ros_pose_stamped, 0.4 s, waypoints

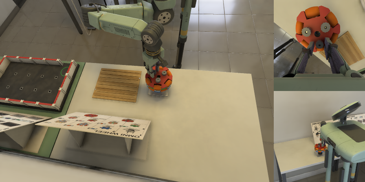R 533 -7 136, 0 0 -100, 73 -68 0, 32. Base. Camera 1018 71 838, -45 -18 -88, -17 98 -12
pose: {position: {x: 0.5334, y: -0.0073, z: 0.1356}, orientation: {x: 0.918, y: 0.397, z: -0.002, w: 0.001}}
gripper: {position: 0.0319}
base: {forward: 0.0000, left: 0.0000, turn_left: 0.000}

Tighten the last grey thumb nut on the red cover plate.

pose: {position: {x: 0.5333, y: -0.0071, z: 0.1358}, orientation: {x: 0.630, y: 0.777, z: -0.001, w: 0.002}}
base: {forward: -0.0001, left: -0.0001, turn_left: 0.000}
